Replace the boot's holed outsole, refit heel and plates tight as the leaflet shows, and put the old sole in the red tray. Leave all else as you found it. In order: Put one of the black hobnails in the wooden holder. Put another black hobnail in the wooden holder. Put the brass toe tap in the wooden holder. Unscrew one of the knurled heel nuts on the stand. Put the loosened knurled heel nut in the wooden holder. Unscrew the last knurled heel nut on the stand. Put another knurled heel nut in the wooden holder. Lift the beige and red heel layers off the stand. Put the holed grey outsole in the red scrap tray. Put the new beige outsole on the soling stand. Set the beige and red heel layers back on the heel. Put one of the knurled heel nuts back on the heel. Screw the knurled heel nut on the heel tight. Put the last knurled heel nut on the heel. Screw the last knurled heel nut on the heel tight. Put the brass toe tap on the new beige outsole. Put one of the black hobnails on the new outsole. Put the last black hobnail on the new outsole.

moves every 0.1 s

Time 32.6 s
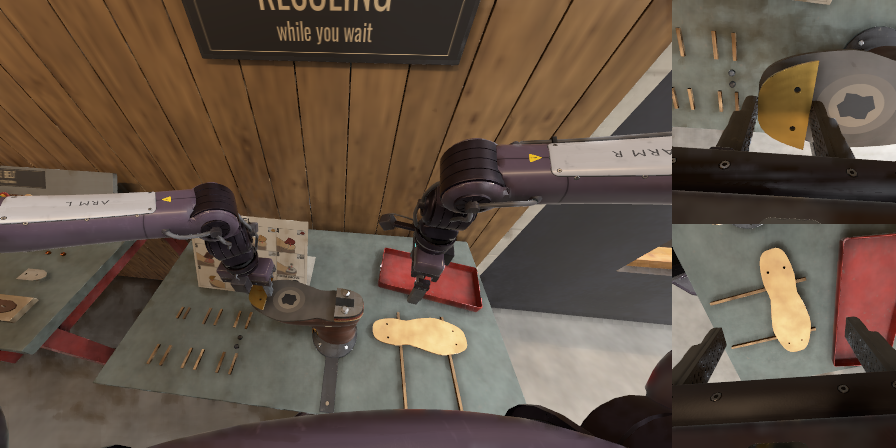C546 R544614318500600500527500596110e606520287 L449635319500600500599500489047e390537284

hold
hold
hold
hold
hold
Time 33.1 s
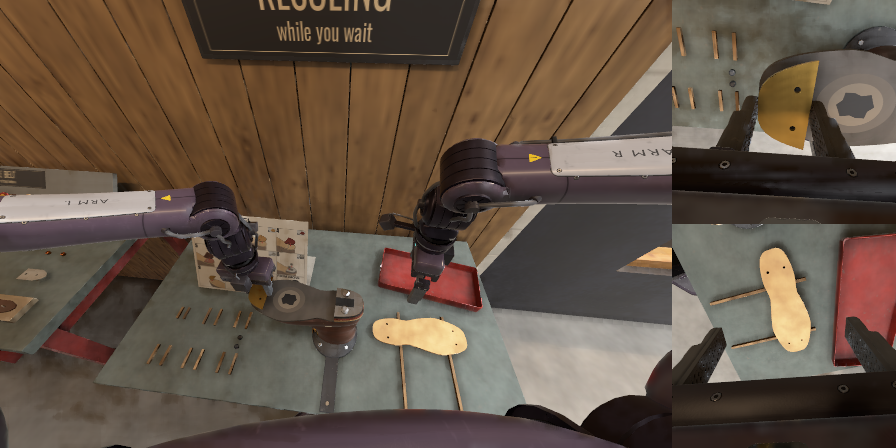C546 R544614318500600500527500596110e606520287 L449634319500600500599500489047e390537284

L488498495500493500500
L474498492500484500500
L461498489500476500500
L451499486500469500500e472505462
L448503485500465500500e473509459
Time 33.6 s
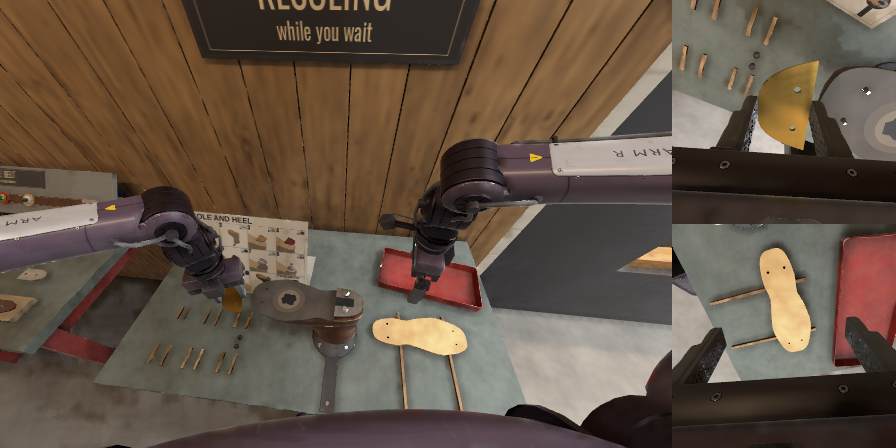C546 R544614318500600500527500596110e606520286 L431634314500600500595500531047e380539271

L450508485500464500500e477512459
L457517488500461500500e484513467
L466525491500460500500e491513479
L475527493499465501500
L482527495500469501500
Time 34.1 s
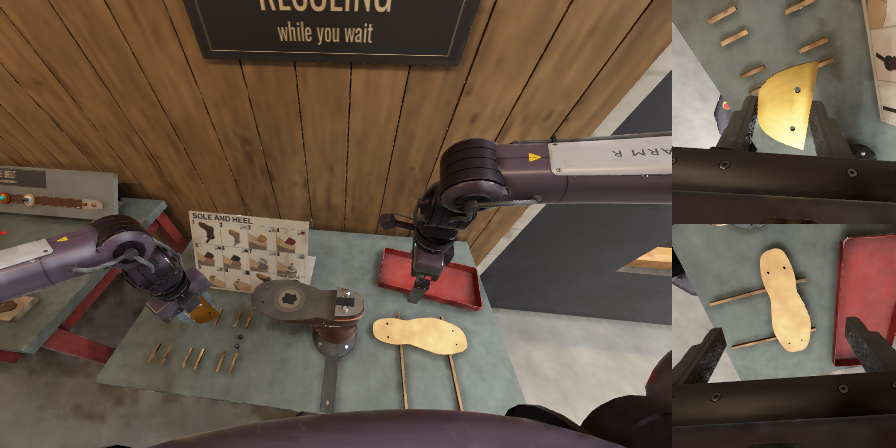C546 R544614318500600500527500596110e606520287 L411646309500600500551500586047e372546255

L485533496500466500500
Re499500501 L485540495500464500500e500517501
L487547495501475501500e504518509
L491550497501489500500e505515514
L496552499e508521518
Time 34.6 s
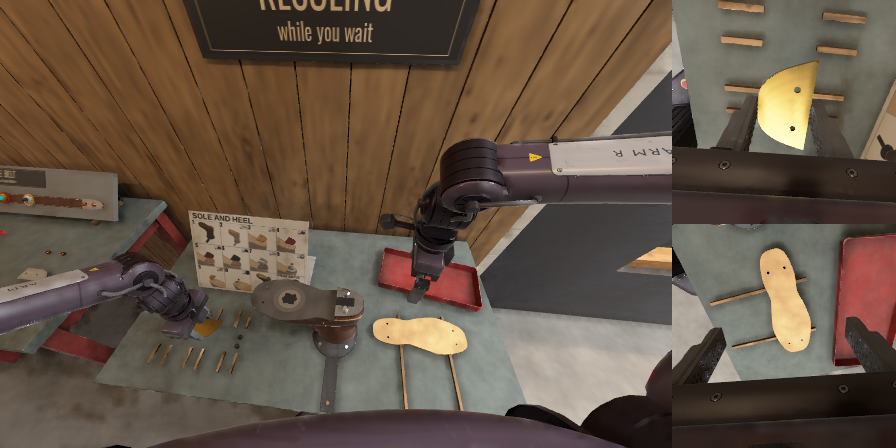C546 R544614318500600500527500596110e606520287 L404672307500600500509500600047e372554257

L500552500e510526519
L501547500e512524520
L501541500e513520520
L502529499e511516515
L502518498
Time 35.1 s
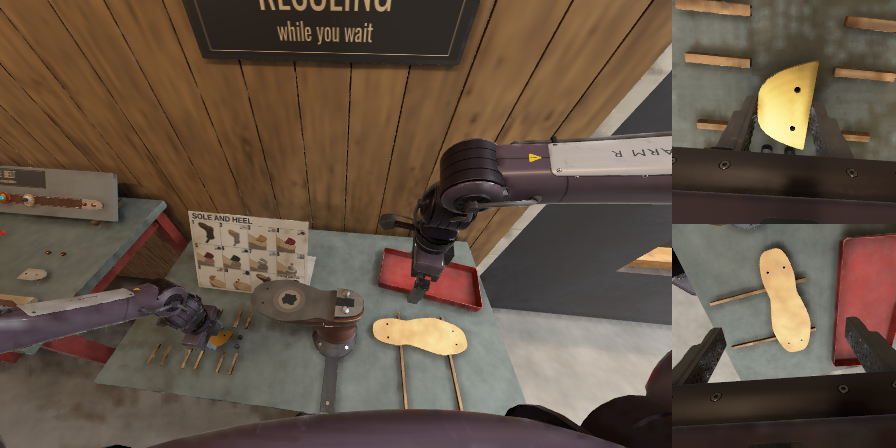C546 R544614318500600500527500596110e606520287 L404695307501600500510500600047e378566266

L501512500
L500510499500500501515
hold
L501500500
hold
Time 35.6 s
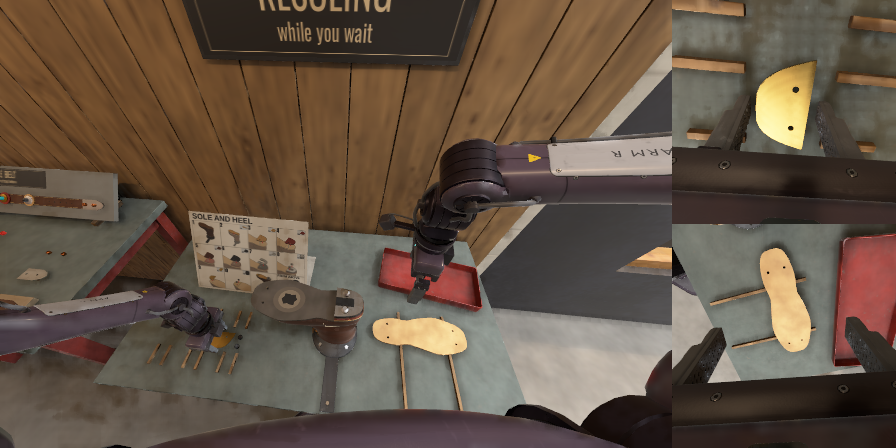C546 R544614318500600500527500596110e606520287 L404698308500600500510500600062e380569268

L500500498
hold
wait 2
R489502498500502500460 L500493498
R477504497500504500460 L500486499
R465506497500505500460 L500480500
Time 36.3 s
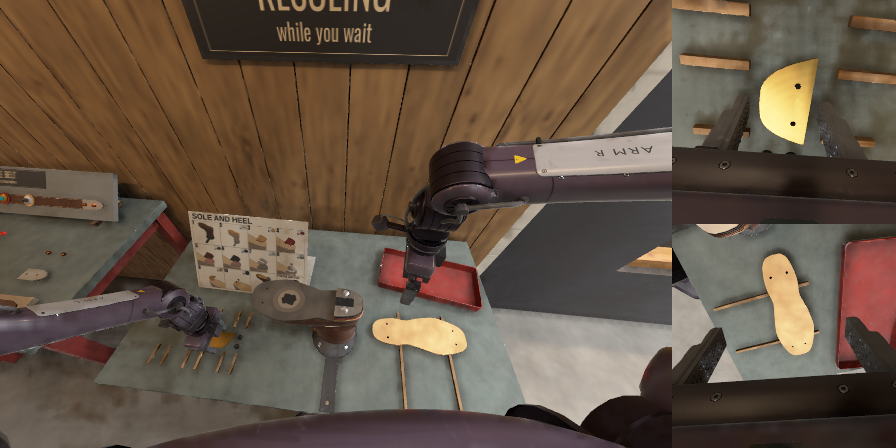C546 R539615318500600500530500596109e602519291 L403695307500600500510500600062e378567267

R456507497501506500500 L500478499
R452508496501507500460 L501481499
R452510496500508501460 L501487500
R456515496500506501464e457505522 L501493500
R463518496500504501500
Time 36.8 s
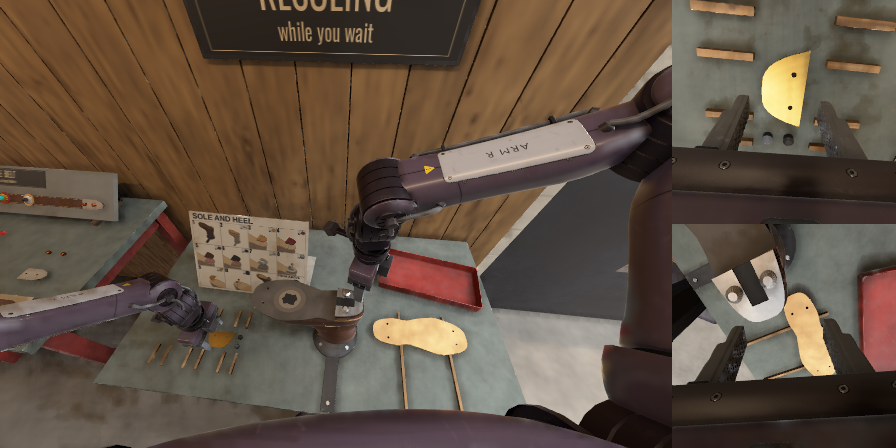C546 R514621316501600500542500591070e580520305 L404687307500600500510500600062e376563263

R475517497
R486513498
R495507499
R500502499
hold
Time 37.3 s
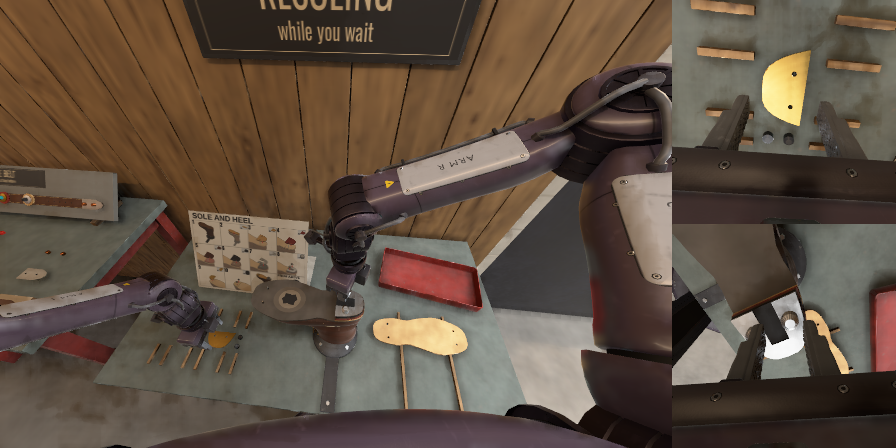C546 R505627316500600500543500590034e571524309 L404687307500600500510500600062e376563263

hold
hold
hold
R503499499
hold
R503500499
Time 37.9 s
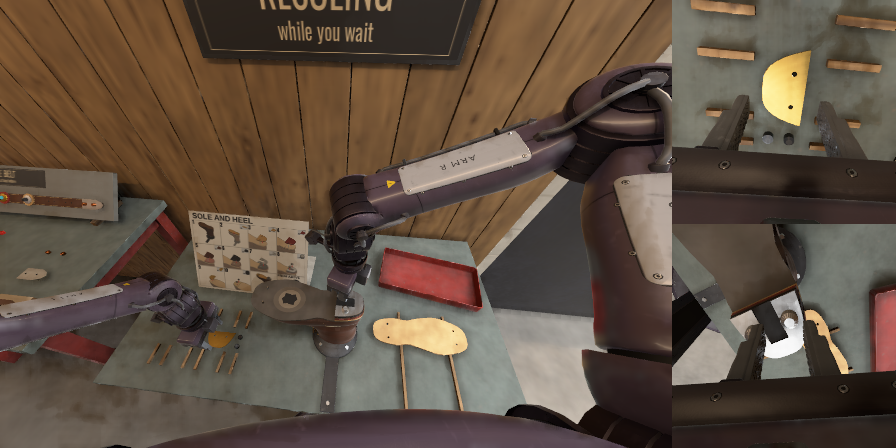C546 R506627316500600500543500590034e572524309 L404687307500600500510500600062e376563263

hold
hold
hold
R501507502
R501515504
R501515503
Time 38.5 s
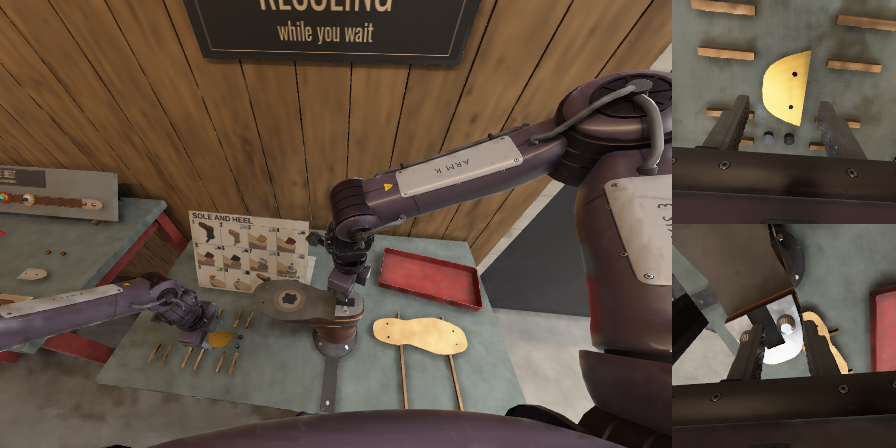C546 R506630317500600500543500590034e571526310 L404687307500600500510500600062e376563263

R501510500
R501504499501500500500
hold
hold
R501500499500500500466
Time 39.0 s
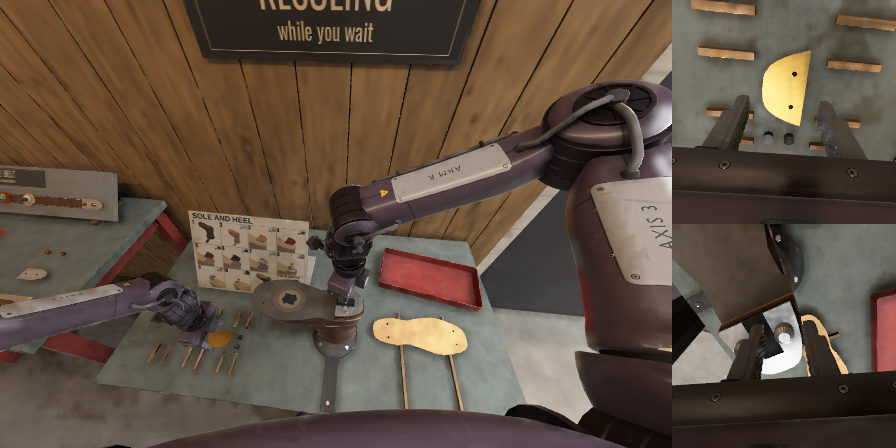C546 R506633317500600500543500590034e570527311 L404687307500600500510500600062e376563263

hold
hold
hold
hold
hold
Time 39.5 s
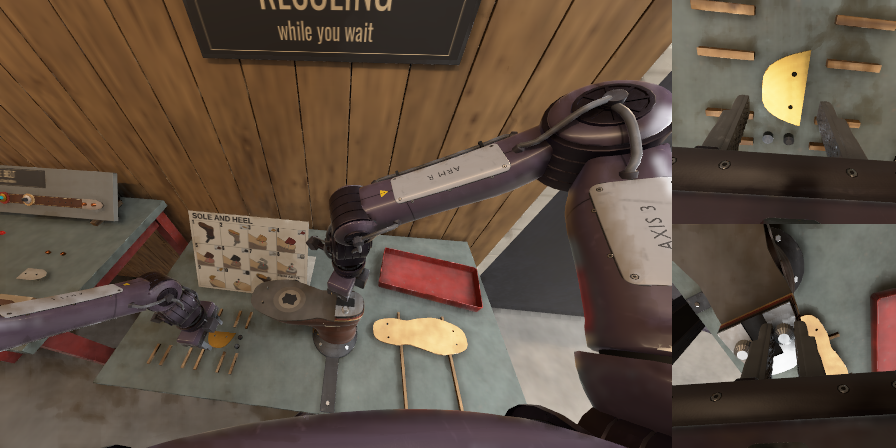C546 R506633317500600500543500590017e570528311 L404687307500600500510500600062e376563263

hold
hold
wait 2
R501499499500490500500
R501499499500479500500
R501499499500465500500e493489498
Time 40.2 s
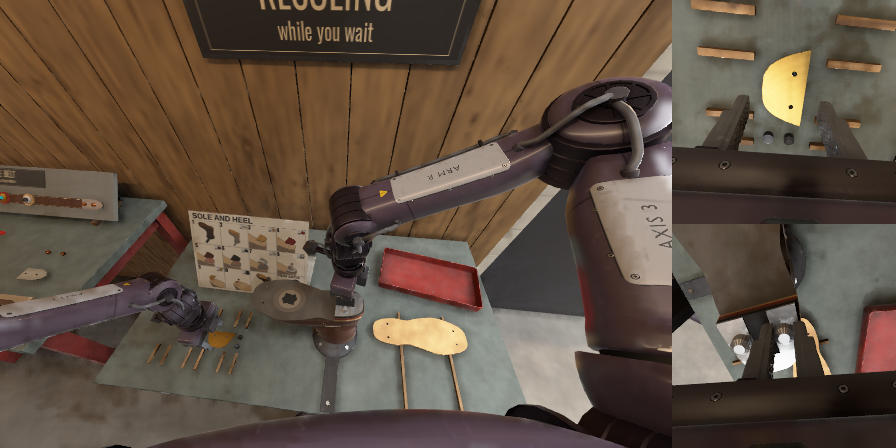C546 R506633317500600500522500598017e570527311 L404687307500600500510500600062e376563263

R501499499500452500500
R501499499500446500500
R501499499500446500500e491487496
R501499500500446500500
R501499500500446500500e489486495
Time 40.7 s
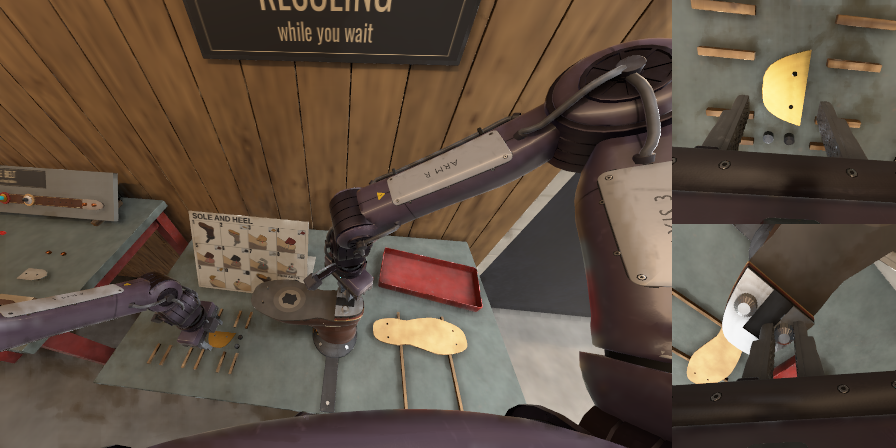C546 R506634317500600500428500569017e565520309 L404687307500600500510500600062e376563263

R501499500500446500500
R501499500500446500500e493493497
R501499500500447500500e496497499
R501499500500447500500e498500500
R501499500500446500500e497500500
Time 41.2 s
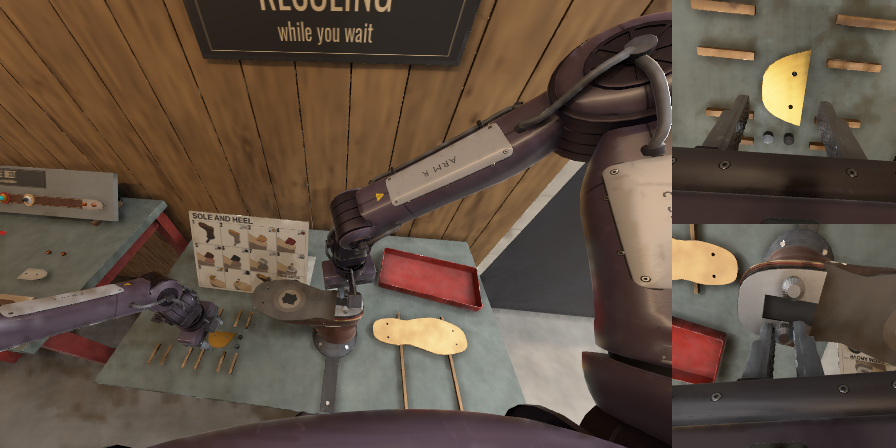C546 R506633317500600500404500474017e563515307 L404687307500600500510500600062e376563263

R500499500500446500500e498501501
R500499500500446500500e498502501
R500499500500446500500e499501500
R500499500500446500500e498500500
R500499500500446501500e498500500
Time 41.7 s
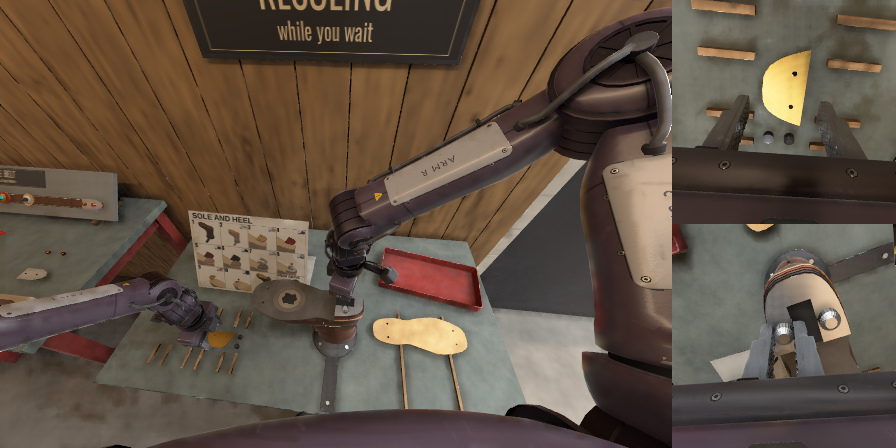C546 R506633317501600500474500403017e562515307 L404687307500600500510500600062e376563263

R500499500500446501500e499500500
R500499499500446500500e502504502
R500499499500446500500
R500499499499446500500e500502501
R500499499499446500500
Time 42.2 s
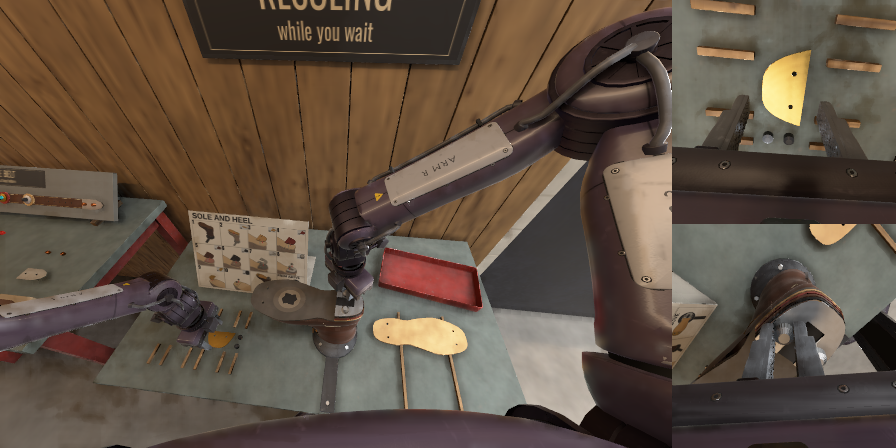C546 R506633317501600500570500429017e562515307 L404687307500600500510500600062e376563263

R500499499499449500500
R500499499500460500500
R500499498500472500500
R500499498500482500500
R500499498500489500515
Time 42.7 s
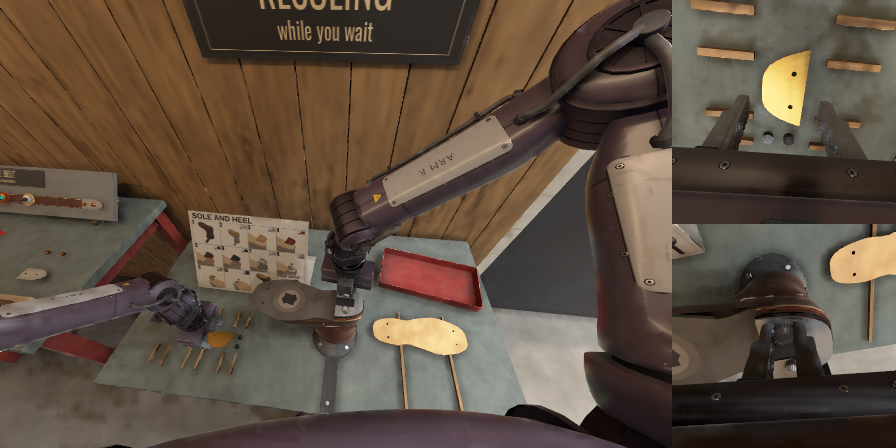C546 R506633317500600501598500480017e559511305 L404687307500600500510500600062e376563263

R500499498500493500511
hold
R500499498500511500500
R502500499500526500500
R503500500500540500500
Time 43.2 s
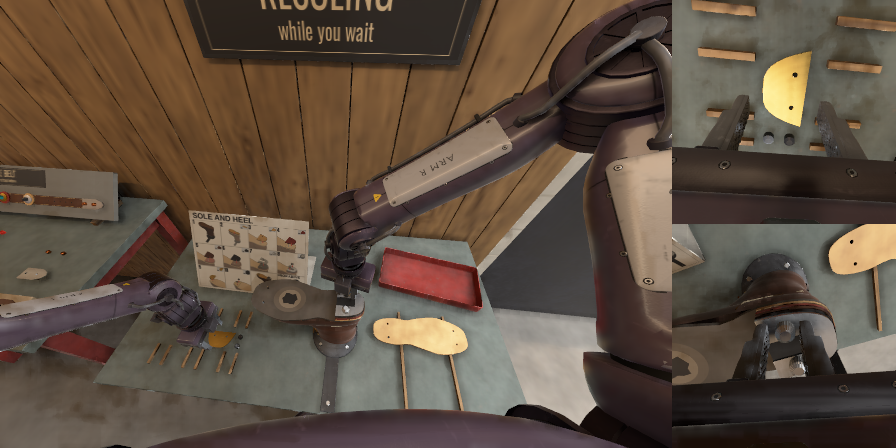C546 R506633317501600500591500459028e560512306 L404687307500600500510500600062e376563263

R502499500500550501500
R501500499500553501500
R501500498500553500500
R501499498501554500500e505512505
R501499499501554500500
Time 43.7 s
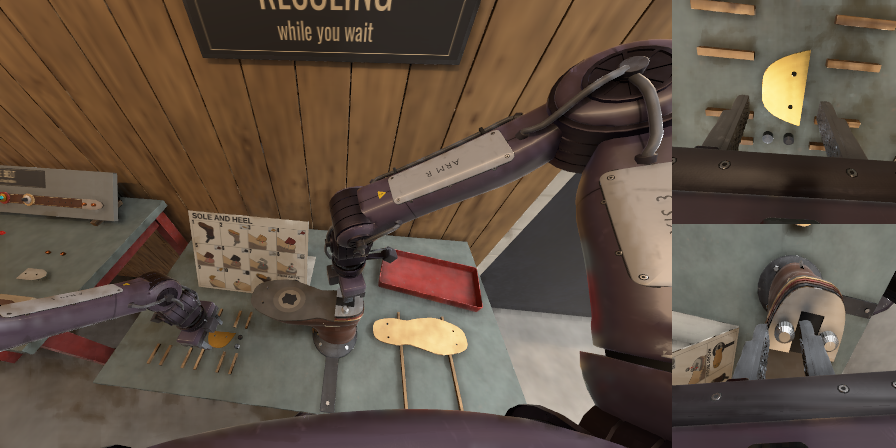C546 R506633317500600500512500401028e566520308 L404687307500600500510500600062e376563263

R501500499500553500500
R501500499500554500500
R501499499500554500500
R501499499501554500500e504511503
R501500499501554500500
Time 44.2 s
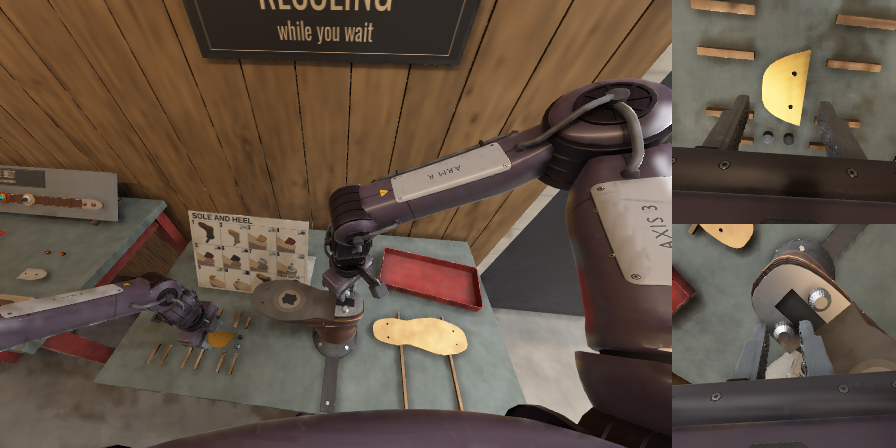C546 R506633317500600500427500431028e570527311 L404687307500600500510500600062e376563263

R501500499500554500500
R501499499500554500500
R501499499501554500500e503509502
R501500499501553500500
R501500498500553500500
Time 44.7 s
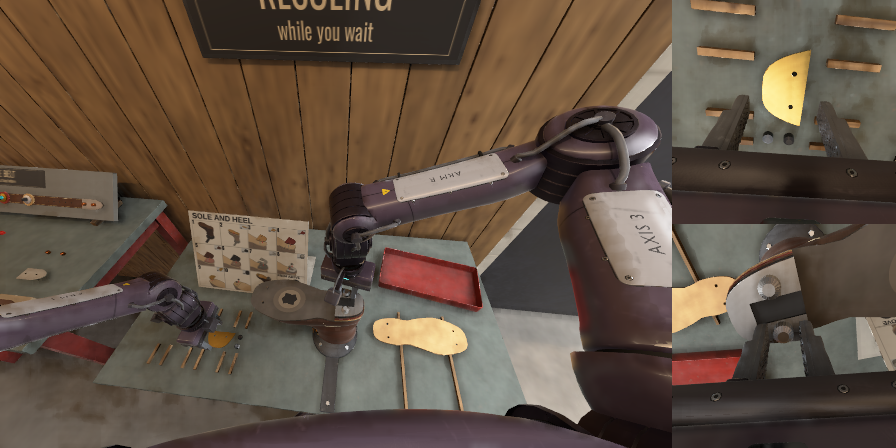C546 R506633317500600500407500537028e573534312 L404687307500600500510500600062e376563263

R501499499500554500500e500504501
R501499499501554500500e497497500
R500499499501554500500
R501500498500554500500e499501501
R502500499500554501500e499499500
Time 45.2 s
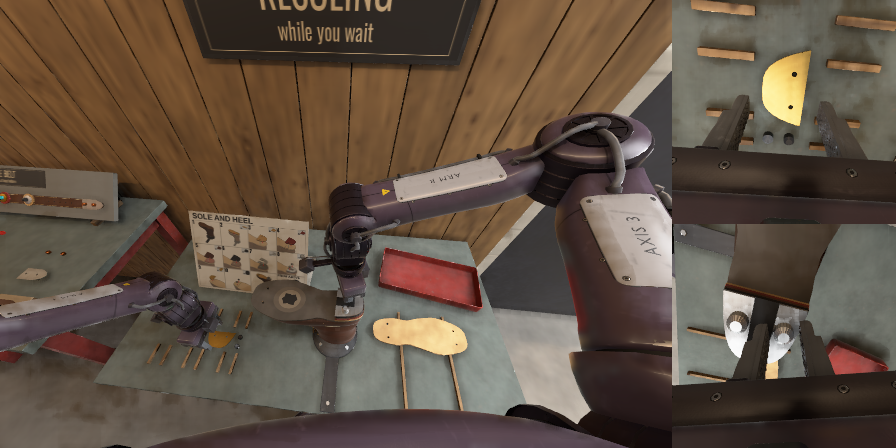C546 R506633317501600500485500599028e573536312 L404687307500600500510500600062e376563263

R501500499500553501500e500501500 L501499499
R501500499500554500500e498499500
R501499499500552500500
R501499499500544500500e501505501
R501499499500534500473
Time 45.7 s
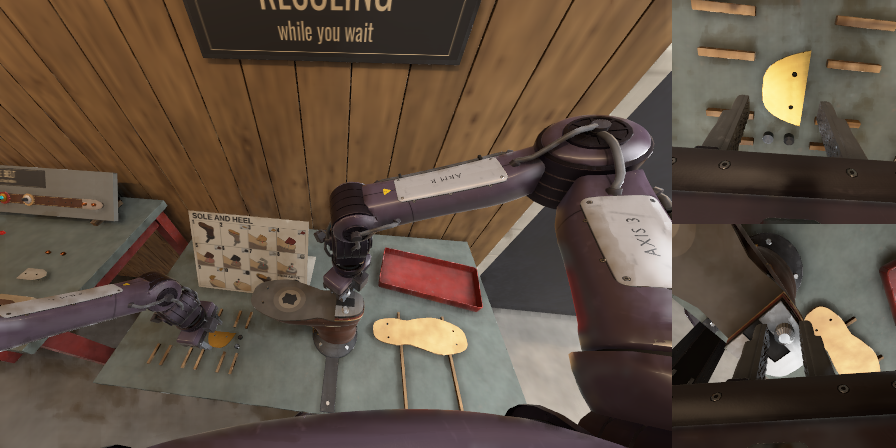C546 R506633317500600500571500571028e574536312 L404687307500600500510500600062e376563263

R501499499500521500500
R502500499500510500500
R502500499501504500500
hold
hold
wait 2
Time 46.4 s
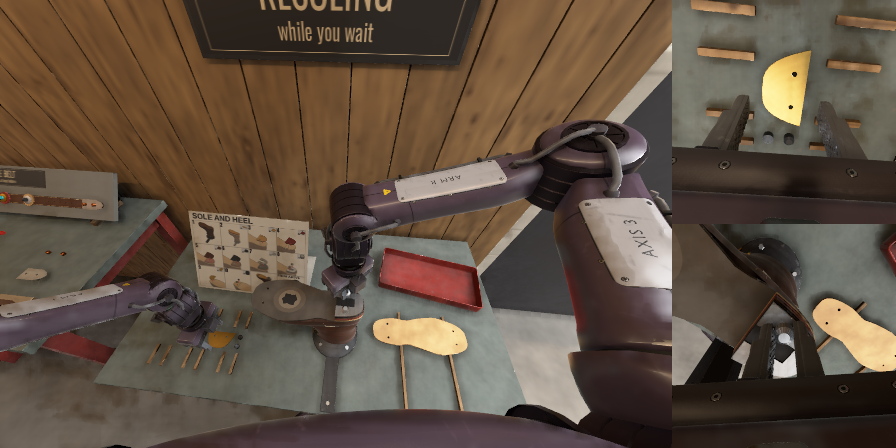C546 R506633317500600500580499559017e574537312 L404687307500600500510500600062e376563263

R501499499500489500500
R501499499500476500500
R501499499500462500500e496491499
R501499499500452500500
R501499499499447500500
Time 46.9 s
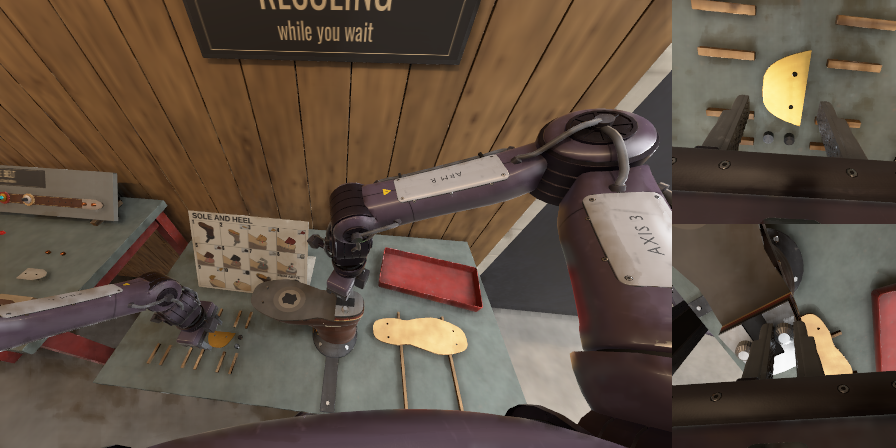C546 R506633317500600501547499588017e573534312 L404687307500600500510500600062e376563263

R501499499499446500500e493489499
R501499499500446500500
R501499499500446500500e493487498
R501499499500446500500
R501499499500447500500
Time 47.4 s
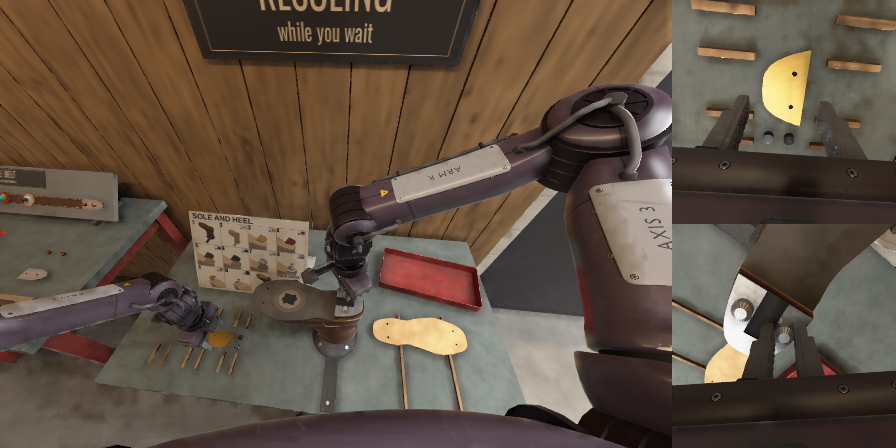C546 R506633317500600500439500579017e570528311 L404687307500600500510500600062e376563263

R501499500500447500500e491487497
R501499500500446500500
R501499500500446500500
R501500500500446500500e490487496
R501500500500446500500
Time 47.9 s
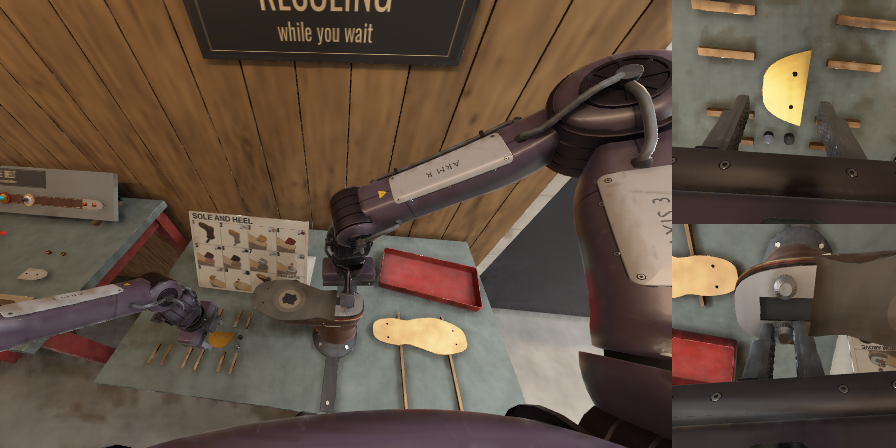C546 R506633317500600500401500488017e566520309 L404687307500600500510500600062e376563263

R501500500501446500500
R501499500501446500500e487486494
R500499500500446500500e491492497
R500500500500446500500
R500500500500446500500e500501501
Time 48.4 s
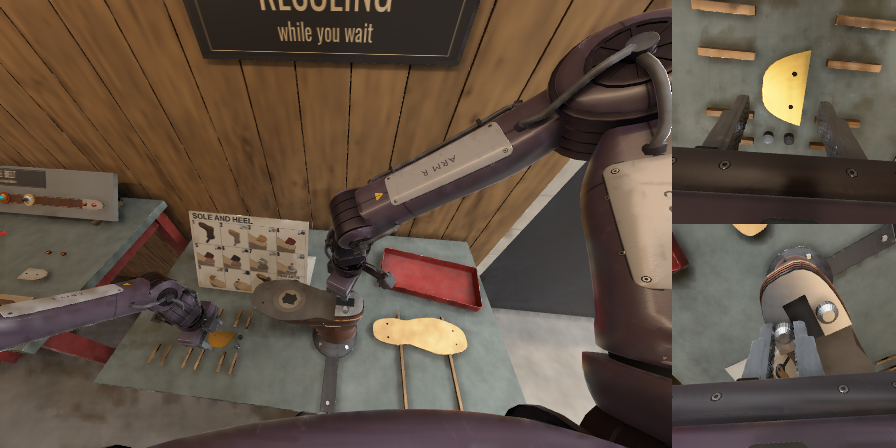C546 R506633317501600500460500408017e562514307 L404687307500600500510500600062e376563263

R500500500500446500500
R500499499500447501500e500501500
R500499499500446500500e501502501
R500499499499446500500e501504502
R500499499499446500500
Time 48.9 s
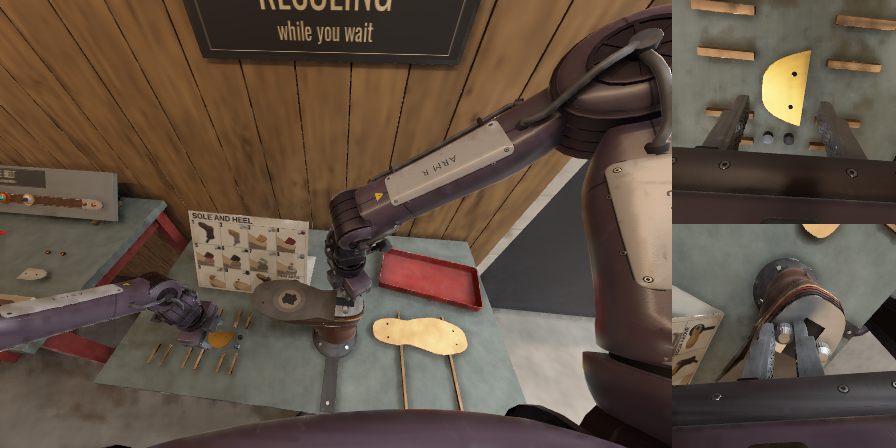C546 R506633317501600501559500419017e562515306 L404687307500600500510500600062e376563263

R500500499499448500500
R500500499500458500500
R500500499500470500500
R500500499500481500500
R501500499500489500514
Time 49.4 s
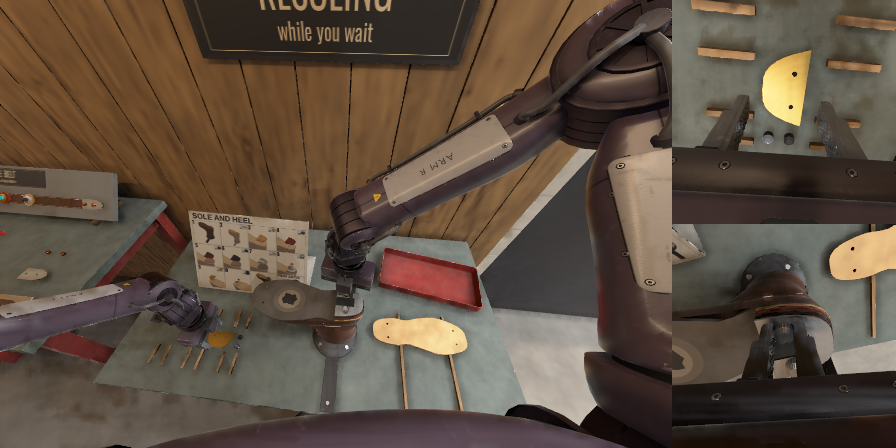C546 R506633317500600500597500476017e559511305 L404687307500600500510500600062e376563263

R501500499500493500510
hold
R501500499500510500500
R501499498500526500500
R501499498500540500500
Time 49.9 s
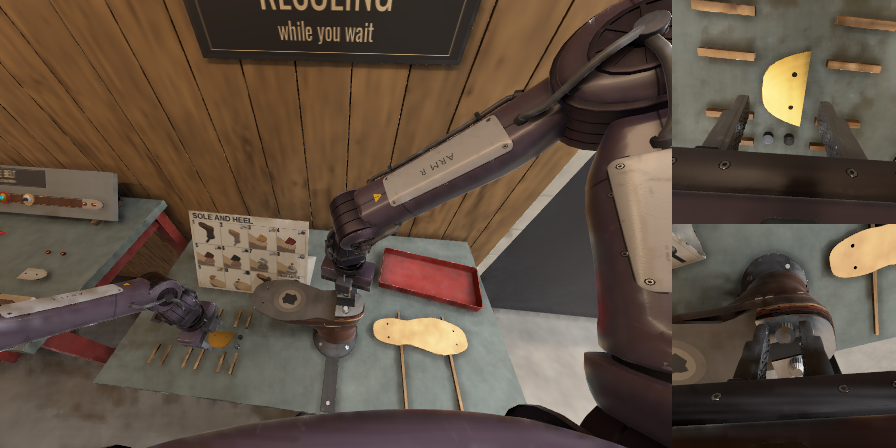C546 R506633317500600500593500464027e560512305 L404687307500600500510500600062e376563263

R502500499500549500500
R502500499501553500500
R501499499501554500500
R501499499500554501500
R501500499500554501500
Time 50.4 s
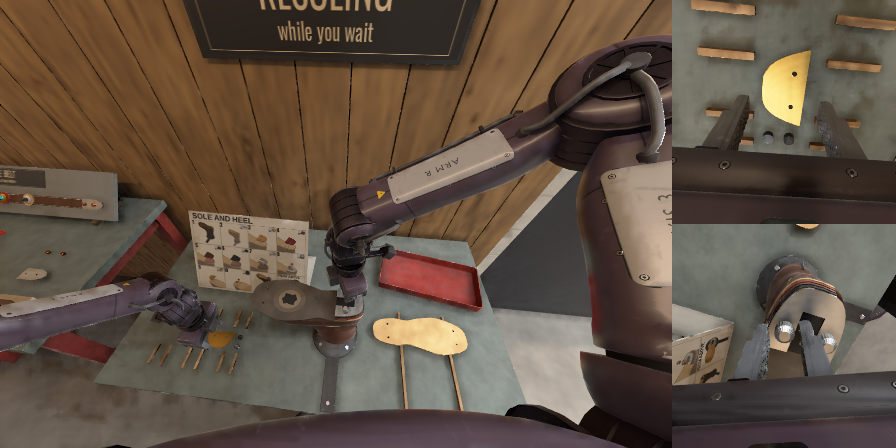C546 R506633317500600500520500402027e567520309 L404687307500600500510500600062e376563263

R501500499500553500500e505511504
R501499499501553500500
R500499499501554500500
R501500498500554500500
R502500499500554500500
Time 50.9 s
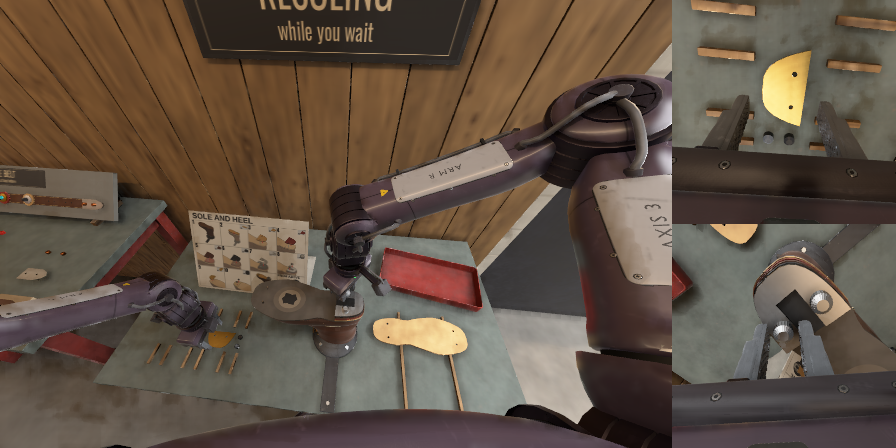C546 R506633317500600500426500433027e570527311 L404687307500600500510500600062e376563263

R502500499500554500500e503511503
R501500499500554500500
R500499499501553500500
R501499499501553500500
R501499499500554500500e503512502
